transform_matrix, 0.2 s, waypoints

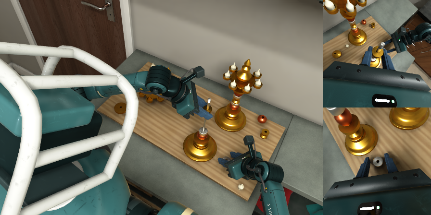R 487 -199 38, 35 62 -71, 87 -49 0, 42. L 490 -93 227, 41 -58 -70, -82 -58 0, 27. Base. Camera -52 -268 927, 53 33 -78, 53 -85 0
right matrix: 0.347 0.872 0.346 0.487 0.615 -0.490 0.618 -0.199 0.709 -0.002 -0.706 0.038; gripper: 0.042
left matrix: 0.404 -0.818 0.410 0.490 -0.573 -0.576 -0.583 -0.093 0.713 0.000 -0.701 0.227; gripper: 0.027
base: 0.000 0.000 0.000

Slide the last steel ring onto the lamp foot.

right matrix: 0.351 0.868 0.352 0.487 0.611 -0.497 0.616 -0.199 0.710 -0.001 -0.705 0.029; gripper: 0.017
left matrix: 0.403 -0.817 0.411 0.490 -0.572 -0.576 -0.584 -0.093 0.714 0.000 -0.700 0.191; gripper: 0.015
